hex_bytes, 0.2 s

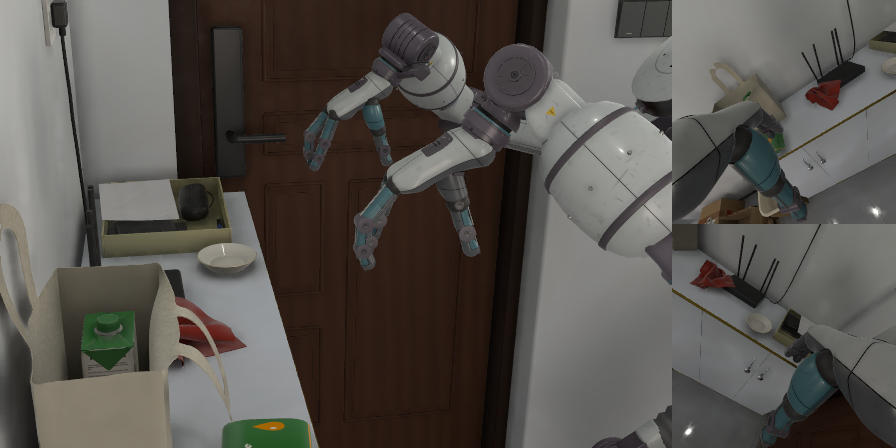R 36 569 1745, 0 100 0, -98 0 -19, 119, tips 21 -14 152, 30 130 154, 6 130 155. L 115 493 1141, 0 100 0, 98 0 19, 119, tips 22 14 152, 30 -130 154, 6 -130 154. Camera 1679, 1 37 93, 100 -1 0

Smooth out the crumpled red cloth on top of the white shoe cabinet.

8048028008008008000008008008008008008008008008007FC802800800800800000800800800800800800800800800
